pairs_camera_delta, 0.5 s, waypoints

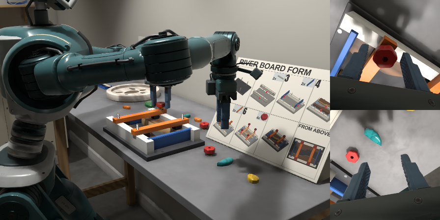R 157 30 967, 2 96 29, 4 29 -96, 50. L -16 -23 1319, 2 95 30, 80 16 -58, 52. Base. Camera 456, -2 -96 -29

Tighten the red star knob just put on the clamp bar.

R: position x=+0 y=+0 z=+0 | L: position x=+1 y=+0 z=+0 rotation rx=-0.8 ry=-33.8 rz=-10.3 | base forward=+0 left=+0 turn_left=+0.0
